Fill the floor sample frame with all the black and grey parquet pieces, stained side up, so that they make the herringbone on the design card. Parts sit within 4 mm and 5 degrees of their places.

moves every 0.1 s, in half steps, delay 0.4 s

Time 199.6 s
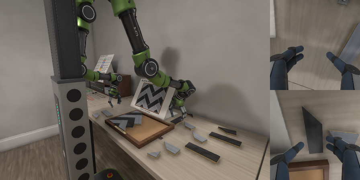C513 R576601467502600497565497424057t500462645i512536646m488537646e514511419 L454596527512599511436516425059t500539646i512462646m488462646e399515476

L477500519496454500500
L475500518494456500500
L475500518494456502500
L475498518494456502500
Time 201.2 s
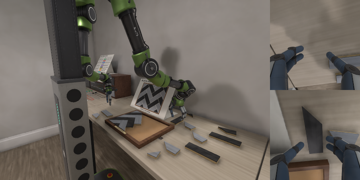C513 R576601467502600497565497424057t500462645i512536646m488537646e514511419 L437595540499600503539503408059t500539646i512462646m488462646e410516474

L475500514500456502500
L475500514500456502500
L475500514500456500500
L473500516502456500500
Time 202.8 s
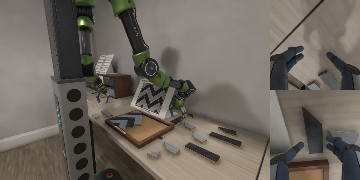C513 R576601467502600497565497424057t500462645i512536646m488537646e514511419 L420596551497600499600503494059t500539646i512462646m488462646e418515471

L473500512500456500500
L473500514500456500500
L473502514500460502500
L477502511500464502500
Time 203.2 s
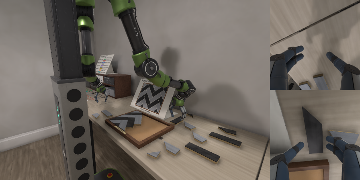C513 R576601467502600497565497424057t500462645i512536646m488537646e514511419 L415596553497600499598503521059t500539646i512462646m488462646e419515470

L481502509502472502500
L486500505502478500500
L490500503500486500500
L494500500500492500500
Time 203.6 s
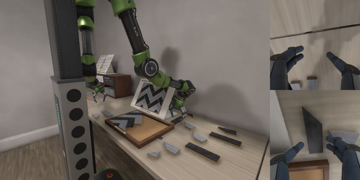C513 R576601467502600497565497424057t500462645i512536646m488537646e514511419 L411596555498600498590503544059t500539646i512462646m488462646e421515470

L496500500
hold
hold
R500504500
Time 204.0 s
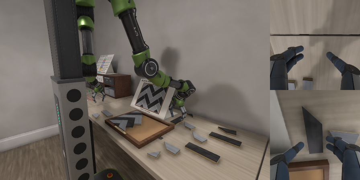C513 R576601467502600497565497424057t500462645i512536646m488537646e514511419 L408596557498600498582503557059t500539646i512462646m488462646e421515470

R500510500
R500520500500502500500
R500526500
R500524500
R500518500
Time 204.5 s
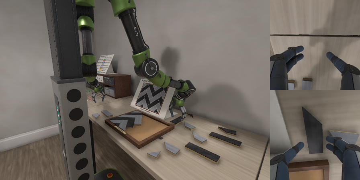C513 R576601467502600497565497424057t500462645i512536646m488537646e515511419 L408596557498600498582503558059t500539646i512462646m488462646e421515470

R498510500
hold
hold
hold
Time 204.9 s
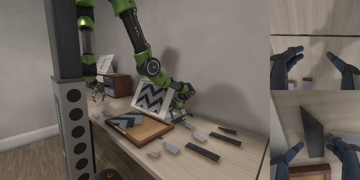C513 R576605467502600497564497423057t500462645i512536646m488537646e517509421 L408596557498600498582503558059t500539646i512462646m488462646e421515470

Rt500505500i500495500m500495500
hold
Rt500505500m500495500
Rt500505500i500495500m500495500
Rt500505500m500495500
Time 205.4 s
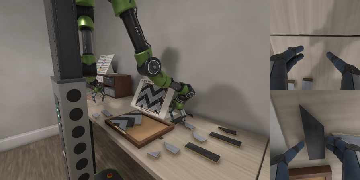C513 R576606467502600497564497423057t500462645i512536646m488537646e518509421 L408596557498600498582503558059t500539646i512462646m488462646e421515470

Rt500505500i500495500m500495500
Rt500502500i500499500m500499500
Rt500505499i500497499m500497499
Rt500508498i500494499m500494499
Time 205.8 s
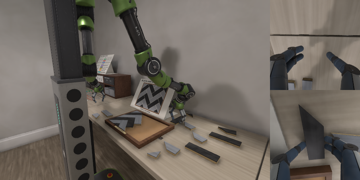C513 R576606467502600497564497423047t500468645i512532646m488532646e518509421 L408596557498600498582503558059t500539646i512462646m488462646e421515470

Rt500509498
Rt500509498i500493499m500492499
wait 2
R498492498502500500500i500493499
R498484498
R498472498
R498462498
R491454490500498500500
R483454481500494500500
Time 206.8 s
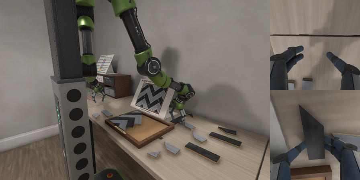C513 R576606467502600498564497423043t500470645i512530646m488530647e518509421 L408596557498600498582503558059t500539646i512462646m488462646e421515470

R470460468500490500500
R457472456500486500500
R443484447500480500500
R432492442500476500500
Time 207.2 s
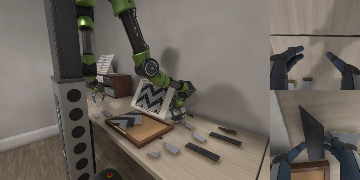C513 R576600466502600498564497424043t500470645i512530647m488530647e514511419 L408596557498600498582503558059t500539646i512462646m488462646e421515470

R425498444500472500500
R421500451500472500500
R420500461500470502500
R420498471500470502500
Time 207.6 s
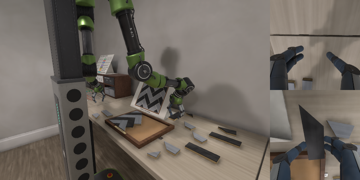C513 R570595461502600498569497428043t500470645i512530647m488530647e504514414 L408596557498600498582503558059t500539646i512462646m488462646e421515470

R423498485502470504500
R424498499502470506500
R425500512505470510500
R427502522505470512500
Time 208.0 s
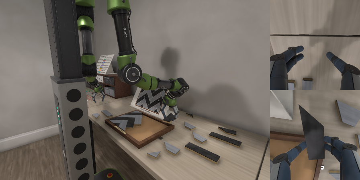C513 R557595452503600499580497440043t500470645i512530647m488530647e492517408 L408596557498600498582503558059t500539646i512462646m488462646e421515470

R428502536505470514500
R429500548505470516500
R431500560503470516500
R436500564503472514500
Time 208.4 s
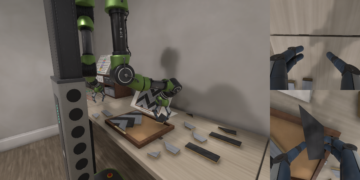C513 R542594450500600501591501459043t500470645i512530647m488530647e484517404 L408596557498600498582503558059t500539646i512462646m488462646e421515470

R444502563503476512500
R453506557503482512500
R467508546503486510500
R476506531502490506500
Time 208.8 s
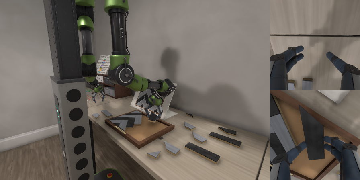C513 R530595456492600503596508474043t500470645i512530647m488530647e484517404 L408596557498600498582503558059t500539646i512462646m488462646e421515470

R487504517
R494502506
hold
hold
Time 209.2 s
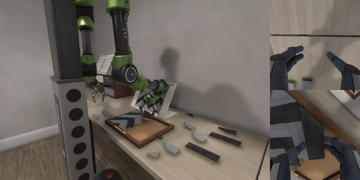C513 R520596469484599502598516489043t500470645i512530647m488530647e488517408 L408596557498600498582503558059t500539646i512462646m488462646e421515470

R498500498
hold
hold
hold
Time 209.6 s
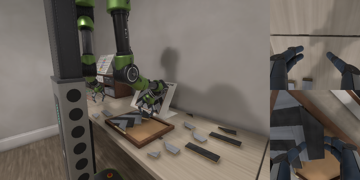C513 R519597471483598502598517492043t500470645i512530647m488530647e489517410 L408596557498600498582503558059t500539646i512462646m488462646e421515470

R500502498500500502500
R500508500
R502514500
R502520500
R500520498
R500516498
R498508498
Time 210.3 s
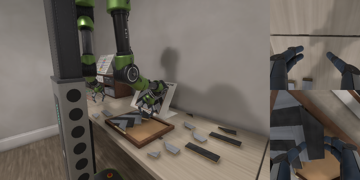C513 R518598471482598502598518491043t500470645i512530647m488530647e489517410 L408596557498600498582503558059t500539646i512462646m488462646e421515470

hold
hold
hold
Rt500504499i500496499m500496499
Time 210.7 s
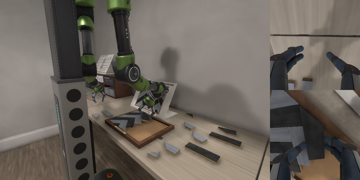C513 R519601471482598502598518491043t500470645i512530647m488530647e491517411 L408596557498600498582503558059t500539646i512462646m488462646e421515470

Rt500499500i500499500m500499500
Rt500498500i500502500m500502500
Rt500498500i500503500m500503500
Rt500497500i500504500m500504500
Rt500494500i500506500m500507500
Rt500494500
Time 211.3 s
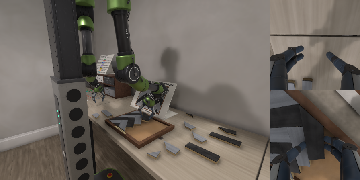C513 R519601471482598502598518491045t500468645i512530647m488530647e491517411 L408596557498600498582503558059t500539646i512462646m488462646e421515470

Rm500504500
hold
hold
hold
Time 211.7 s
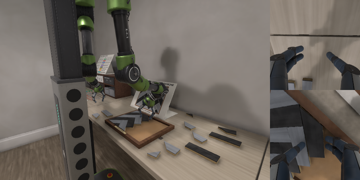C513 R519601471482598502598518491054t500464645i512535647m488536647e491517411 L408596557498600498582503558059t500539646i512462646m488462646e421515470

hold
R492500498
R484500501
R482502501
R488500501
R492500498
R494498498
hold
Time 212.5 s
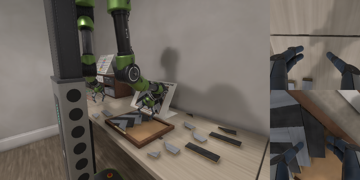C513 R518602471482598502598518491059t500461645i512537647m488538647e490517411 L408596557498600498582503558059t500539646i512462646m488462646e421515470

hold
Rm500499500
hold
hold
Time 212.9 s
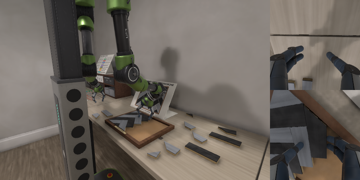C513 R516602472482598502598518491060t500461645i512538647m488538647e489517410 L408596557498600498582503558059t500539646i512462646m488462646e421515470

R502496500
R504492500
R504488500498500494500m500498499
R502486496497500488500m500499500
R501480488497504484500
R505472478497508484500m500501500
R512474463497514484500
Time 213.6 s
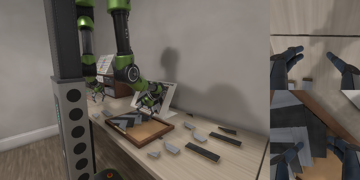C513 R516601472482598502598518491060t500461645i512538647m488538647e489517410 L408596557498600498582503558059t500539646i512462646m488462646e421515470

R521480449497520484500
R528488430497528484500
R531494414497536484500
R530498400497540488500
